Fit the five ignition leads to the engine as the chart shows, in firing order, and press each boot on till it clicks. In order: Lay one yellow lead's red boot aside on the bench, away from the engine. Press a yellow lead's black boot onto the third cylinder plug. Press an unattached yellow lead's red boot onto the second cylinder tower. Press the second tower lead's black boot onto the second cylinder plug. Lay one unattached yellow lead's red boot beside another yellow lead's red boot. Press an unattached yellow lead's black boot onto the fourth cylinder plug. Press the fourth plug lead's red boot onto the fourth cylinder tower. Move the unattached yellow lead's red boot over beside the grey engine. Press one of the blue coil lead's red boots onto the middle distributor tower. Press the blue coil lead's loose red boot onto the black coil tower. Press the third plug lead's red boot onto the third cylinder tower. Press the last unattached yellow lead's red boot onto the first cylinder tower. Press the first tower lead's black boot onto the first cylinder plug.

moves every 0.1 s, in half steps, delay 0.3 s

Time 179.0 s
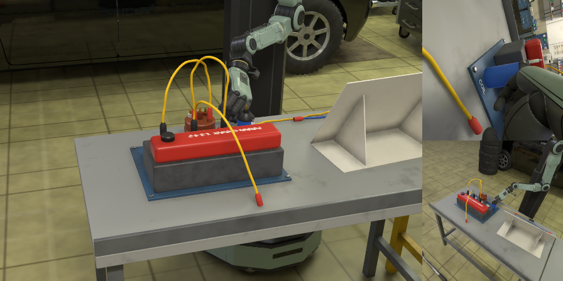C528 R516706674447581475540497408018t522530629i523583630m507552589r487548580e576649787

hold
R495518497500498498500t500502500i500498500
R491534494i500499500
R488534492t501507498i501494498m501500498r500500498
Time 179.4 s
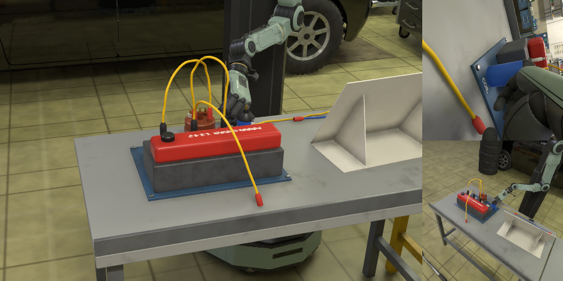C528 R516708674448581475539497408018t522530629i523583630m507552589r487548580e576649787

R491526496t500501500i500498500m500500501r499500500
R496514499t501504499i501495499m500500499r500500499
Rt500497501i500501501m500500501r500500501
R500500500t500498501i500501501
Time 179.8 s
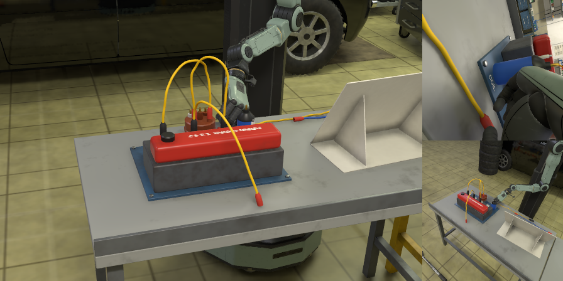C528 R514713673449582474540497409014t522533628i523581630m508552589r487548579e575650784

hold
hold
hold
R500502500
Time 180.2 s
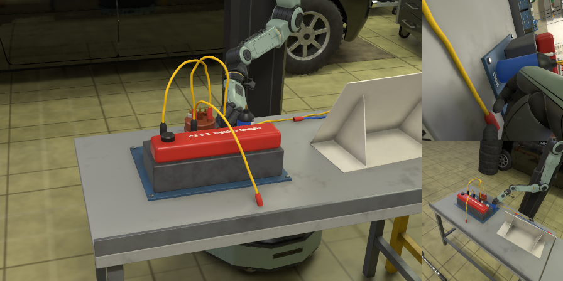C528 R513715673449582474540497409013t523534628i523579630m508552589r487548579e574650784

hold
R500502500t500502500i500498500
Rt500505500i501495500
hold
Ri500495500
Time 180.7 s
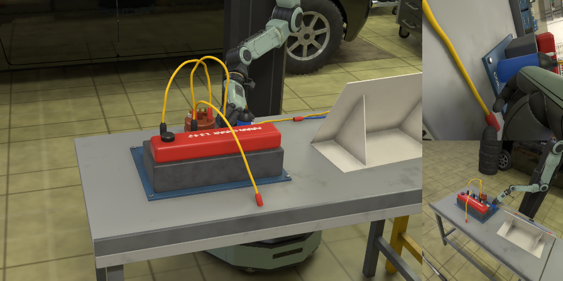C528 R513715673449582474540497409014t523533629i523580630m508552589r487548579e574650783

Rt500502500i500495500
Ri500495500
R500502500t500502500i501495500
Rt500503500i501495500
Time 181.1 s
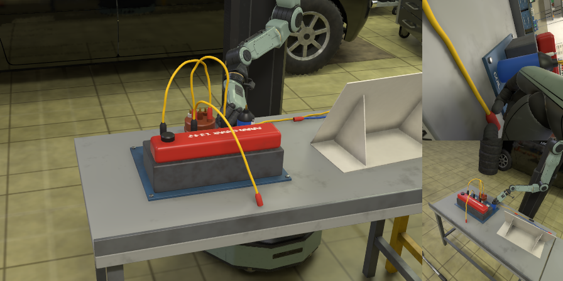C528 R513715673449582474540497409007t522537629i524575631m508552589r487548579e574650783

Rt500499499i500499499
Rt500501498i500498498m500500498r500500498
Rt500503498i500497498m500500496r500500496
Rt500503499i500498499
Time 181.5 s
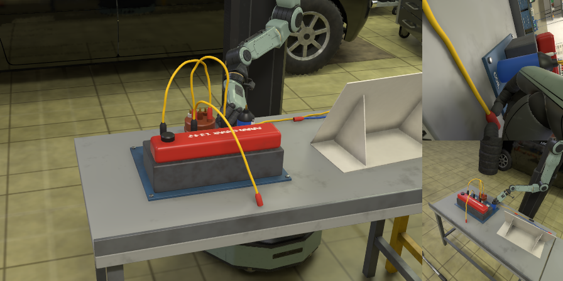C528 R513715673449582474540497409003t522539629i524570631m508552589r487548579e574650783

Rt500502500i500498500m500500496r500500496
Rm500500496r500500497
Rr500501497
Rt501503499m500501498
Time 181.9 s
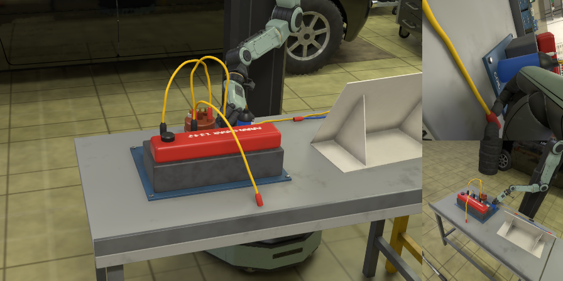C528 R513715673449582474540497409003t522539628i524570630m508552586r487548576e574650783

R500498500t501504498i501496498m500501497r500501498
R498492500t501505498i501495498m500500497r500501497
R481488498498502500500m500500496
R464490495498504498500t500502499i500498499m500501497r500501497
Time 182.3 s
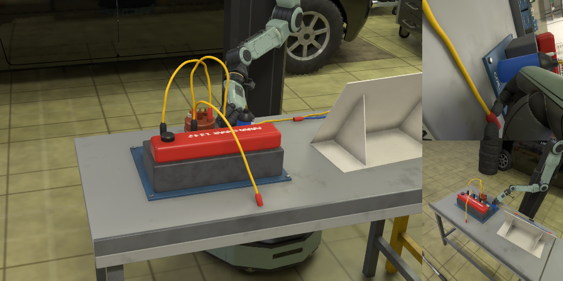C528 R513715673449582474540497409003t522539628i524569630m508552582r487549573e574650783

R447492492500506498500m500501499r500501499
R434496489500506500500
R421498481t500503499
R409500475500502500500r500500501
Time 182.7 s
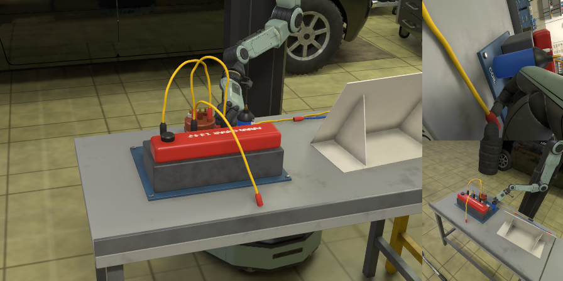C528 R510714672449582474539495408003t523539628i525569630m508553578r487550570e573650782

R403496475t500504499i500496499
R405496474500498502500i501496499r499500500
R408496468500494502500t501505498i501495498m500500499r500500499
R414496460502490500500t501506498i501494497r500501498
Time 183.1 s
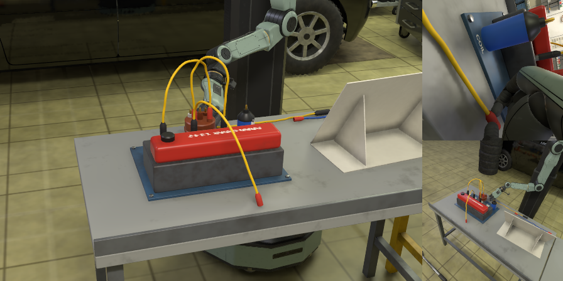C528 R492713669448582475536495407003t522539628i524569630m508554578r487551569e565651771

R419494453500490500500m500500498
R427492449500488500500t501507498i501493497
R439492439500488500500t501507497
R450492433500492500500t501508497
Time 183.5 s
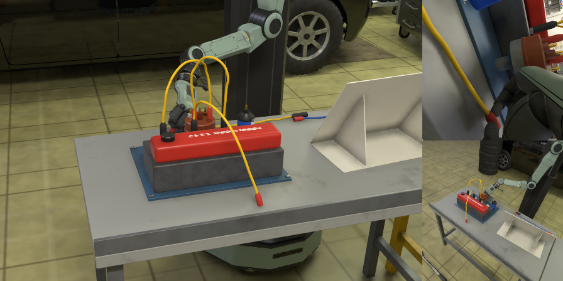C528 R472713662449582473541496409003t522539628i524569631m508554577r486551569e549648758

R469498437500496500500i502492496
R483502448500498500500
R494508460
R496510472500500502500
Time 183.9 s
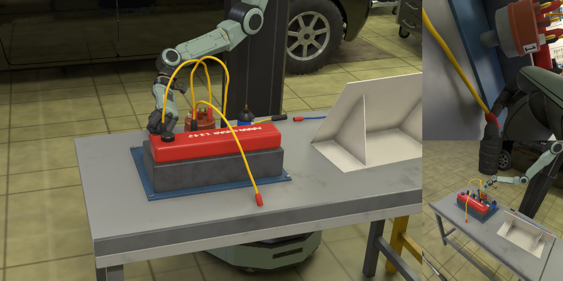C528 R458711648451582469548495412002t523539628i524569631m508554576r486552568e531640744

R499508486
hold
Rt501505498i500494497r500500499
Rt501504499i500495498
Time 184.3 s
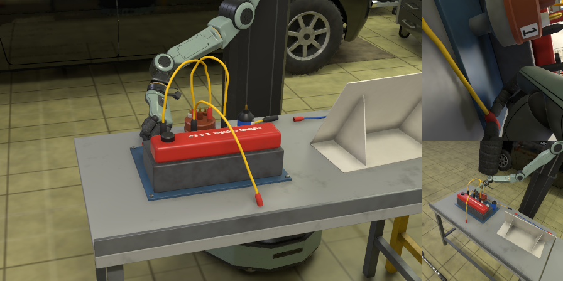C528 R455713639451582469548496413002t523540628i525569631m508554576r486552568e524633735

Rt500502499i500497498r500499500
Rt500501500i501499500r500500501
Rt500500499i501500500
Ri500501500
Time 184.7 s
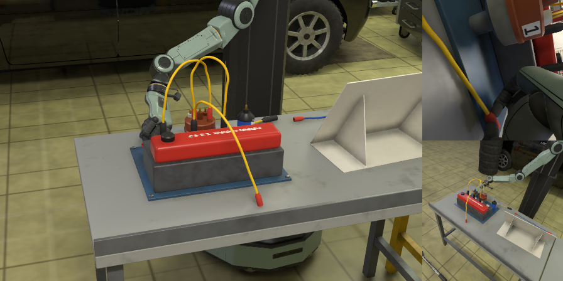C528 R455713638451582469548496413003t522539629i524568631m508554576r486552567e524633734

Rt500499500i500501500
Ri500502500
Rt501497500i500503500
Rt501493501i499510499m500499504r500499503
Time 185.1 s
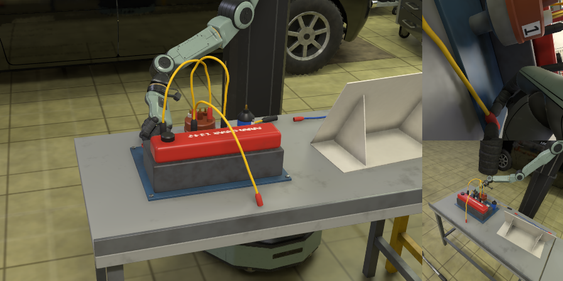C528 R455713638451582469548496413004t522538628i525569631m508554576r486552568e524633734

Rt500492500i498512499m500498508r500497507
Rt500496500i498511500m500499510r500497508
Rt500501500i499503501r500498507
Rt500503500i500498501m500501506r500499505
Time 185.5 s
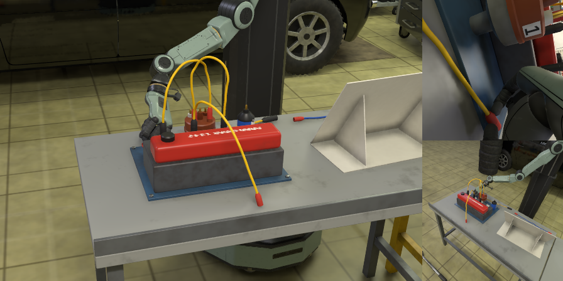C528 R455713639451582469548496413009t523535629i525573630m508553576r486552569e524633734

Rr500500503
Rr500500502
hold
R500498500m500500501
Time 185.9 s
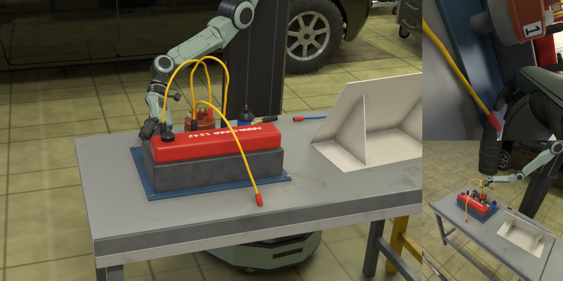C528 R455713638451582469548496413016t522532629i523582631m508552587r487548578e524633734

R500490500e498490498
R500478500e498476498
R500462500e498464498
R500452500e502460502
R500446500e503460504
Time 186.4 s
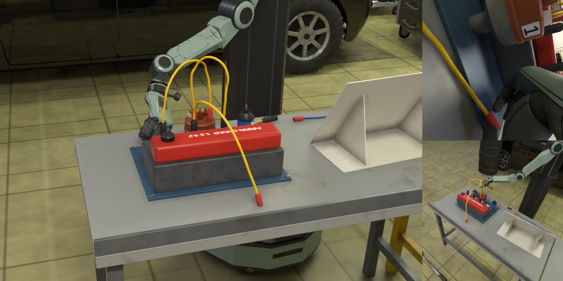C528 R455712638451582469548496413014t522533629i523580631m508553590r487548580e524633734

R500454502e500460502
R500458500e500458500
R500460500e498458498
R500456500e500458498
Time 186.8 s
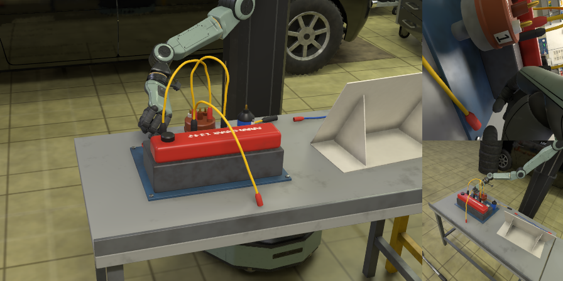C528 R455702638451582469548496413014t522533629i523580631m508553590r487548580e524624735

R500458500e498456498
R500466500e495454495
R500480500e495464495
hold
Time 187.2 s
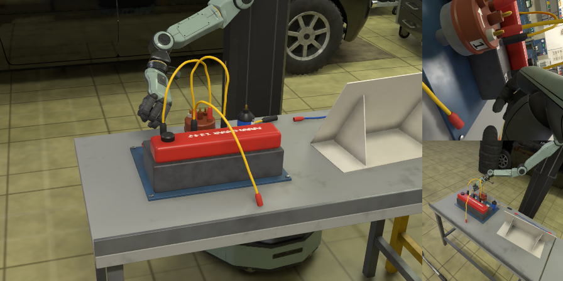C528 R455693638451582469548496413014t522533629i523580631m508553590r487548580e524615735

hold
hold
hold
hold
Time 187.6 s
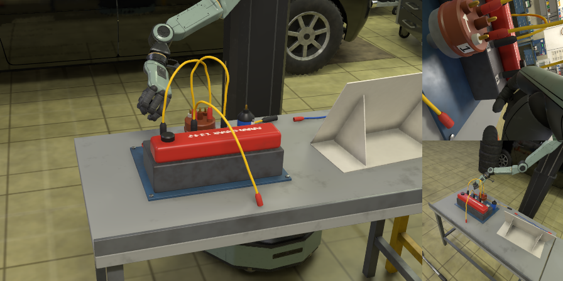C528 R455688639451582469548496413014t522533629i523580631m508553590r487548580e524608734

R520490508t500497500i500503500
R540480516500502502500
R550474525499504504500
R552468526499504504500
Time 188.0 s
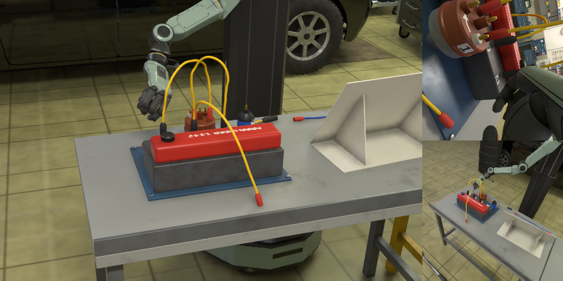C528 R455688639451582469548496413014t522533629i523580631m508553590r487548580e524608734

R558468527501504506500
R563470530501504506500
R571470537501506506500
R584468540503508505500
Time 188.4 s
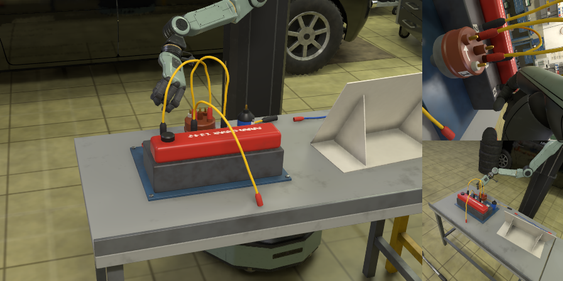C528 R466682644448580470546497411018t522530629i523583631m508553590r487548580e537617744

R598468541503508505500
R610474541504508507500
R615482536505508507500
R614490530505508507500
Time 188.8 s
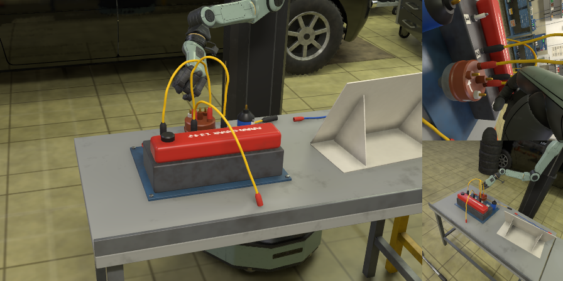C528 R483675652444579474542501409018t522530629i523583631m508553590r487548580e552623756

R609498527505508507500
R605504524505508507500
R600508519505506507500
R597514517503504505500
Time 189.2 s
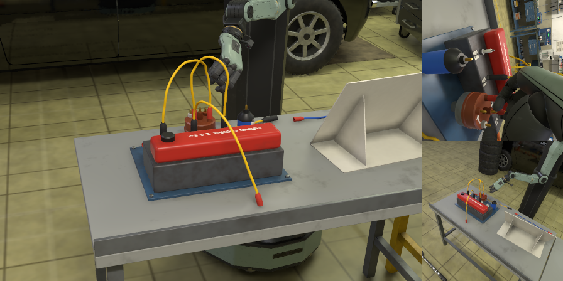C528 R508671660438576481536506407018t522530629i523583631m508553590r487548580e566626772

R593518516503504504500
R591522516503504504500
R589526515503504504500
R587530519501506504500
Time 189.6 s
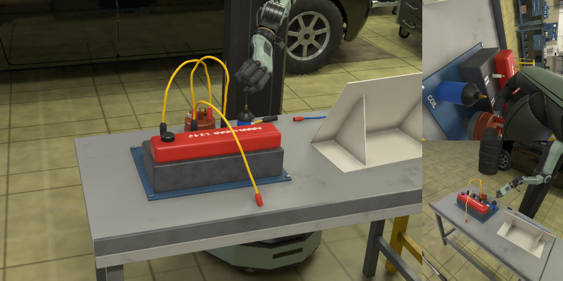C528 R530674664433573487531511406018t522530629i523583631m508553590r487548580e569625783

R588530521501506504500
R585528526499504504500
R580528533497504505500
R575530538496506503500
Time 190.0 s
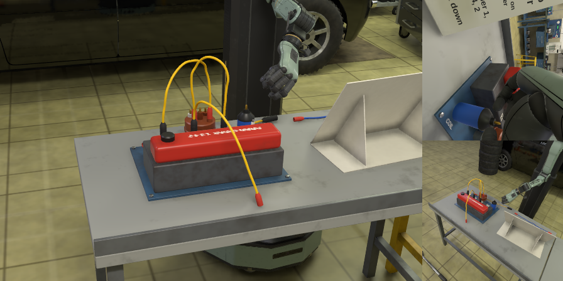C528 R549679668430570490526513404018t522530629i523583631m508553590r487548580e565625786

R574530542495504503500
R573530549491504504500
R566532554491504504500
R559534558490502502500
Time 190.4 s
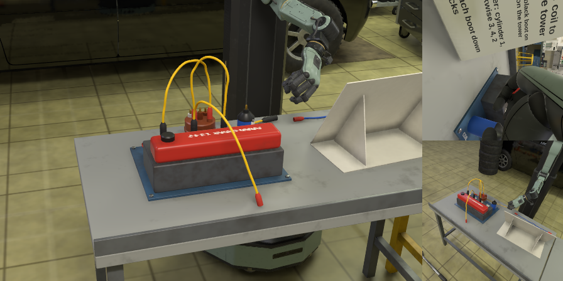C528 R567685675426567491522511403018t522530629i523583631m508553590r487548580e561625785

R551538561488500502500
R534546558488500502500
R517554552492500500500
R498554531496500499500
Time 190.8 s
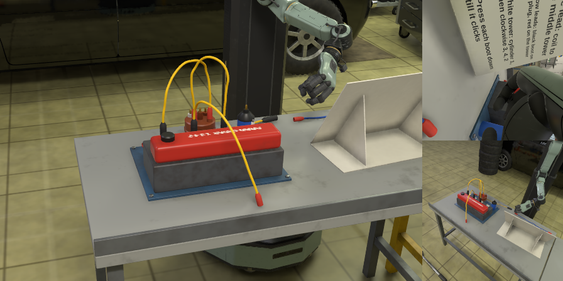C528 R581692687424563485521503402018t522530629i523583631m508553590r487548580e557625782

R484546509
R486530501
hold
hold
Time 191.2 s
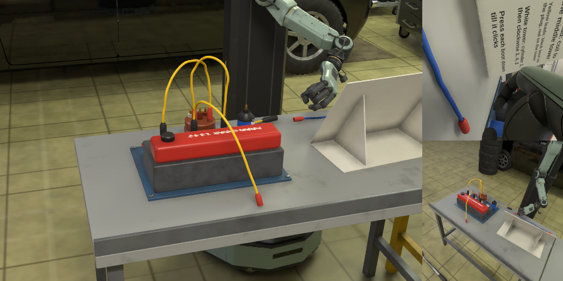C528 R584702696423561480522496403018t522530629i523583631m508553590r487548580e556625780

hold
R489516496502494500500t500501500i500498500
R478530490500490500500i500498499
R476532493500490500500t500504499i500496498m500500498r500500499
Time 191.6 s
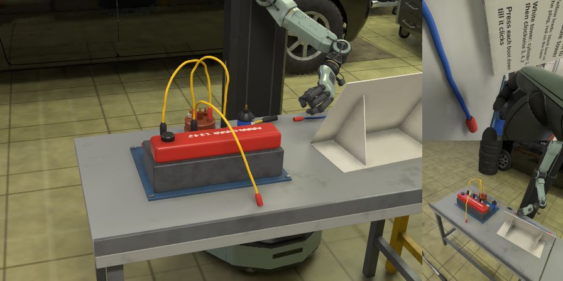C528 R582705696423561481522496402018t522530629i523583631m508553590r487548580e556625780

R481528498500490500500t500501500i500499500m499500500r500500501
R485524499t500502499i500498499m500500499r500500499
R489520498t500499501i500500501m500500501r500500501
R495512497t500501500i500499500r500500499
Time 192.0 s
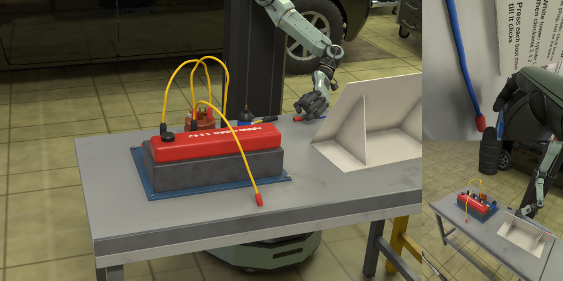C528 R578711694425562477528497404015t522532628i523580630m508553589r487548579e556625782

Rt500500501i500501501r500500501
hold
hold
hold
